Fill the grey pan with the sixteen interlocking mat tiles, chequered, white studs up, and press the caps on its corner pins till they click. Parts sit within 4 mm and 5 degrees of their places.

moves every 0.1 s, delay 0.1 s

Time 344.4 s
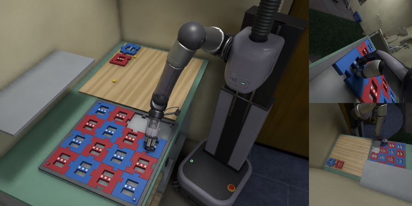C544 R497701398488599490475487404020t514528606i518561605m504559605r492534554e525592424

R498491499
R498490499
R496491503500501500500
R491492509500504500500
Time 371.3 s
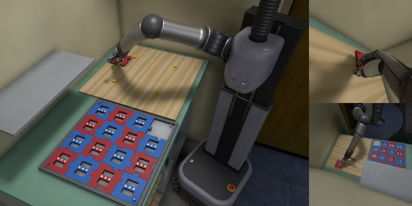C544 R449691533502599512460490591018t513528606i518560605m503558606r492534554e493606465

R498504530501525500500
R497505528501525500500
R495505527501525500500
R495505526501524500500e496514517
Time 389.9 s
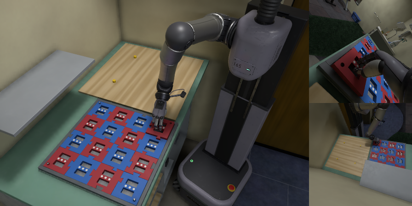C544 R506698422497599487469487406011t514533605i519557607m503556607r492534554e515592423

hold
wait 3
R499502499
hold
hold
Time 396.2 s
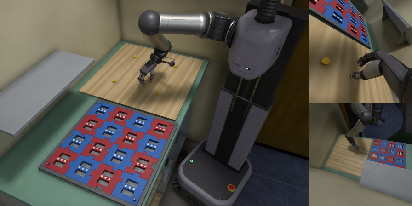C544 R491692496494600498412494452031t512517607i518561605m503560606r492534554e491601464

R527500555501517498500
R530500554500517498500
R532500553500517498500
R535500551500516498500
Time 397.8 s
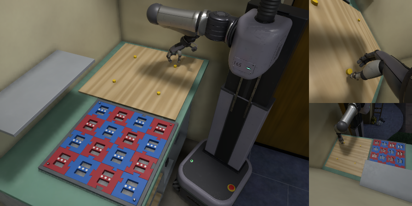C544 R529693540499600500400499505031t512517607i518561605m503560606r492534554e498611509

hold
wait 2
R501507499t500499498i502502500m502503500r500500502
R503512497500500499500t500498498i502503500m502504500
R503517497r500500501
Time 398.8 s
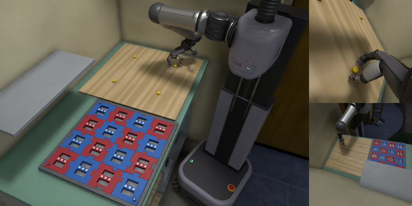C544 R530699539500600500400500505036t512515605i520564605m505564606r492534556e501612513

hold
hold
hold
R499501500t500505500i500496500m500495500
Rt500506500i500495500
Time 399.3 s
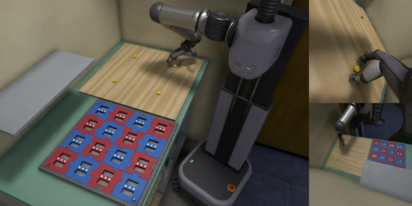C544 R530700540500600500400500505037t512515605i520564605m505564605r492534556e501612514

Rt500506500i500495500m500494500
Rt500505500i500495500m500494500
Rt500505500i500495500m500494500
Rt500505500i500495500m500494500
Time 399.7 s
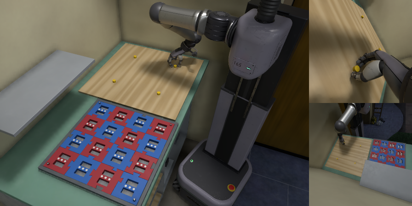C544 R530700540500600500400500505022t512522605i520557605m505556606r492534556e501612514

Rt500504500i500495500m500494500
Rt500505500i500495500m500494500
Rt500501500i500495500m500499499
Ri500494500
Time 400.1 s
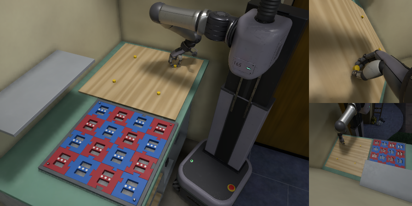C544 R530700540500600500400500505013t513525605i520551606m506550606r492534556e501612514

Rt501513496i499495498m499493497r500500499
Rt502524491i498492496m499488495r500500497
Rt503524491i498492496
Rm500489495r500500498
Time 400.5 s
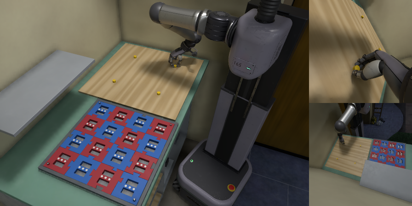C544 R530700540500600500400500505009t513528604i520550605m505549605r492534554e501612514

R499501501t501520492i499490496r500500498
Rr500500498
Rr500500498
hold
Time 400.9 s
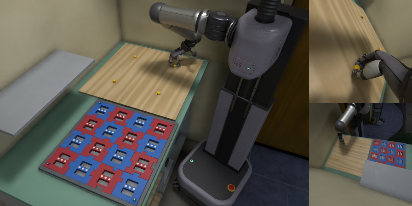C544 R530700540500600500400500505009t514528604i521550605m506549605r492534551e501612514

Rr500500498
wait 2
Rr500501498
Re503497506
hold
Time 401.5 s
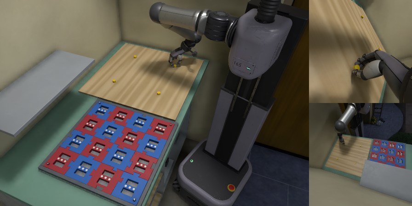C544 R530700540500600500400500505009t513528604i521550605m506549605r492535548e501612514

hold
Rr500501499
hold
hold
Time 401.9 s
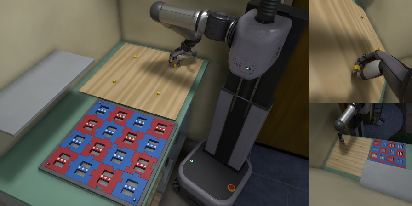C544 R530700540500600500400500505009t513528604i521550605m506549605r492536546e502611514

hold
R499498500
R499494500
R499489500
R497487499
R490488498
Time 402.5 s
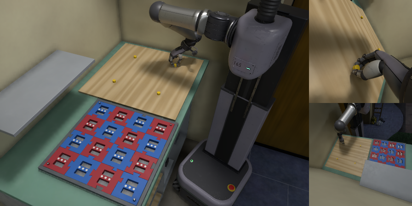C544 R531697540500600500400500505009t513528604i521550605m506549605r492536546e500611512

R481491496500501500500
R469494493e499462495
R460495489500502500500
R451497484500503500500
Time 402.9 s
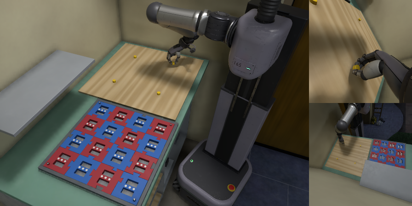C544 R526694539500600500400500505009t513528604i521550605m506549605r492536546e498609508

R444497479500504500500
R443498473500504500500
R443498468500504500500
R445499462500504500500
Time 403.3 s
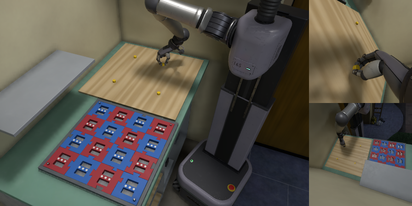C544 R510692533500600500400500509009t513528604i521550605m506549605r492536546e496595501

R447499458500504500500
R451500454500504500500
R454501451500504500500t500520492m499489495
R460502449500503500500t500521491i497490496
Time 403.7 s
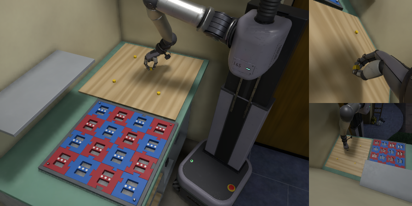C544 R491691518500600500401500514009t513528604i521550605m506549605r492536546e495584486

R466503447500503500500t501524490i497488496m499487494
R472503444500503500500t502527488i497487495m498485493
R476502441500504500500t503528487i497486494m498485492
R480503438500504500500m500485492
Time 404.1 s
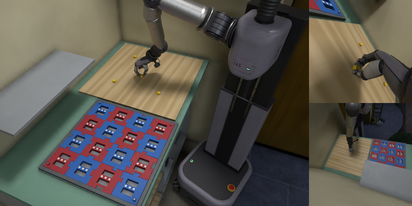C544 R481692501500600500402500518008t512529604i520550605m503549605r492536546e496580475

R485503436500504500500i497485494
R492504434499504500500
R498503433499504499500
R504503434499504499500i497484493m496487493
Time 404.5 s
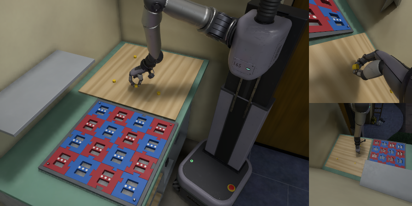C544 R476692480499600500403499523008t512529604i520551605m508548606r492536546e499579458

R509503436500504499500
R516502437500504500500
R521500439500504500500
R528500443500504500500t506526488m498486493
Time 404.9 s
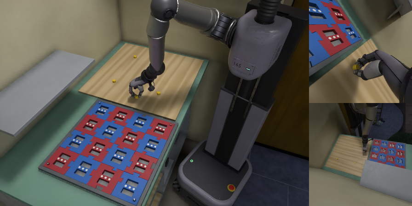C544 R480692459500600500404500527007t510530604i520550605m506548606r492536546e508578439

R533500447500504499500
R538501451500504499500e555491455
R541501454499504499500e552490465
R545503458499504500500t507526487m499488493e540490478
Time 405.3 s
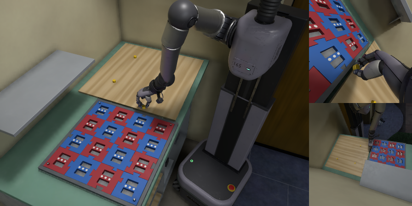C544 R491691442500600500405500532007t511529604i520550605m506547605r492536546e522577425

R547505463500504500500e531493485
R548506470500504500500e519495491
R546506476500504499500e515498492
R540507483500503499500e507501495
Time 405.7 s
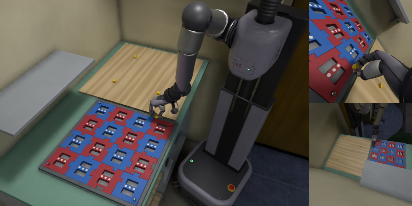C544 R506692430499600500407499536007t515529604i520551605m507547605r492536546e528576421

R532508487500502499500e502505497
R519509492t502526488i497482492m497489494e499506498
R509509496
R502508498
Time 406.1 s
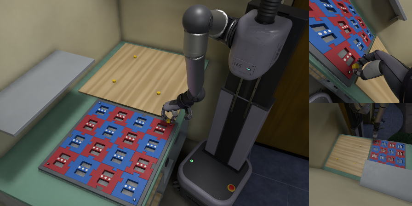C544 R517694426500600500408500538006t514530604i522551605m506546604r492536546e526579421

R500506498m499495498
Ri493480491m500500501
hold
R498503500t508516492m500501500
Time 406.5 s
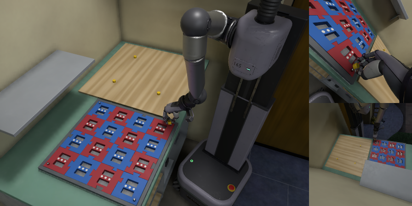C544 R517695425500600500408500538000t508538601i527550605m505540602r492536546e526580420

Rt507512496i491489497m499495498
R498503500500501500500
hold
Ri494484495
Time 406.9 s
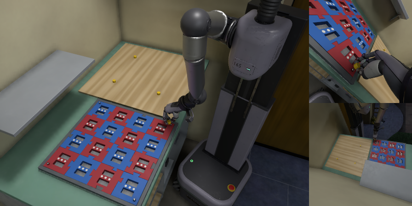C544 R517696425500600500408500539000t508537602i523554607m504539603r492536546e526580420

hold
R500502500500500501500
R501502499500500504500t505512495i496486495m501498499e508501494
R504502499501500508500t504508497i496488496m501501500e508507492
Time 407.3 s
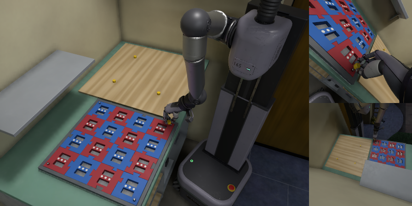C544 R517696425499600500408499539000t508536602i523554607m504538602r492536546e527581420

R505502498502500512500t504511496i496486496m501499499e507513490
R506503498502500513500t503514494i496484495m500498498e507517489
R505504497502500512500t502515493i496483494m500497498e508517489
R503505498502500510500e507516490
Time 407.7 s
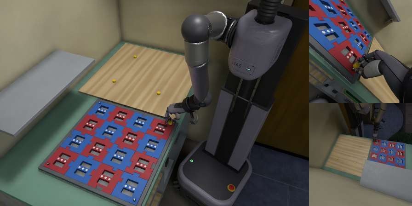C544 R519696425487599502409487539000t510536603i523555607m505539602r492536546e527586417

R502505499502500507500i495484495e504513493
R500504499t501514494e502508496
R499503499500500502500e502504498
hold
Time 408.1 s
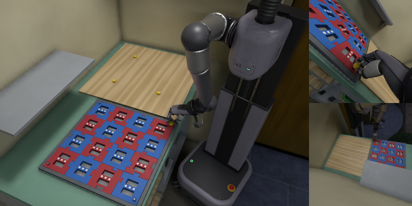C544 R520696424479598504410479538000t510536602i523555607m505539602r492536546e527590416

hold
hold
Rt499514494i495484495
R498502500
hold
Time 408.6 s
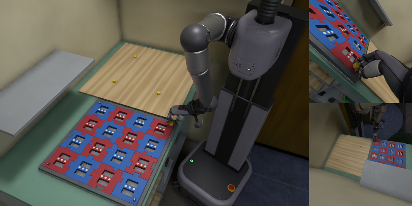C544 R520697424479598504410479538000t510536603i523555607m505539602r492536546e526590416

R497502500
Rt498515493i496484495
hold
Rt498515492m499496497
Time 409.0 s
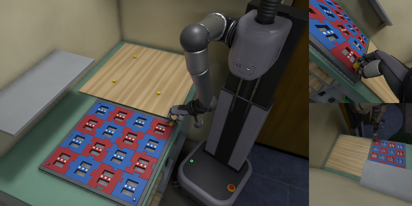C544 R520697424479598504410479538000t509537603i524555607m505539602r492536546e526590416

Rt506518492i495483495m499495497
Rm499494497
Rt505515494i495486496m500495498
Rt503512495i495487496m500497498
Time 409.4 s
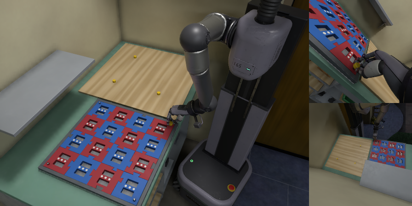C544 R519697424479598504410479538000t509537603i524554607m504539603r492536546e526590416

R499502501t503508497i495488497m500499499
R499502502t503511495i495486496m499498498
R499502503t503514494i495485495m499496498
Rt504516493i495484495
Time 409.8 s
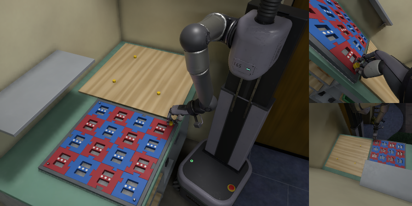C544 R520697425479598504410479538000t509536603i523554607m504538603r492536546e526590416

Rt503512495i496486496m500497499
Rt503508497i496488496m501499499
hold
Rt503510496
